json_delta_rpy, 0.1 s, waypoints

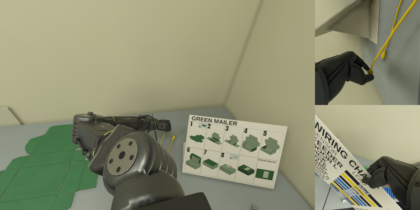R 288 -725 1404, -16 11 -98, 83 -52 -19, 0, tips 12 34 104, 17 43 105, 4 43 104, -10 42 102, -23 42 91. L 259 656 931, 40 65 -65, -86 51 -2, 2, tips 13 -29 104, 13 -50 105, 5 -38 53, -9 -35 47, -18 -35 43. Base. Head 77 37. Camera 71 84 1557, 17 78 -61, 98 -22 0

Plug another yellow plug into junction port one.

{"right": {"position": {"x": -1.1, "y": -0.8, "z": 0.5}, "grip": 0.01, "thumb": {"thumb_x": 2.1, "thumb_y": 31.0, "thumb_z": -18.0}, "index": {"index_x": -2.0, "index_y": -21.0, "index_z": -12.0}, "middle": {"middle_x": -0.1, "middle_y": -6.0, "middle_z": -3.0}, "ring": {"ring_x": 0.6, "ring_y": -3.6, "ring_z": -1.8}}, "left": {"position": {"x": -38.0, "y": -5.4, "z": 110.3}, "rotation": {"roll": 7.5, "pitch": -3.9, "yaw": -3.4}, "grip": 0.00, "thumb": {"thumb_x": 0.7, "thumb_y": -12.9, "thumb_z": -4.8}, "index": {"index_x": 1.8, "index_y": 11.7, "index_z": -4.2}, "middle": {"middle_x": 0.0, "middle_y": 0.0, "middle_z": -0.1}, "ring": {"ring_x": -0.1, "ring_y": -0.2, "ring_z": -0.2}, "little": {"little_x": 0.5, "little_y": 0.8, "little_z": 0.6}}, "base": {"forward": 0.2, "left": 0.8, "turn_left": 0.0}, "head": {"pan": -0.8, "tilt": 0.2}}
